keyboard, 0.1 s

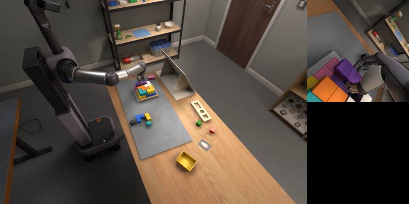R -123 918 1008, 10 96 -25, -35 27 90, 37, tips 13 14 104, 20 64 106, 6 64 106, -8 34 55. Base. Camera 1820, -1 76 65, 100 1 0

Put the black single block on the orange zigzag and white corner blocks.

> d2 f1 s2
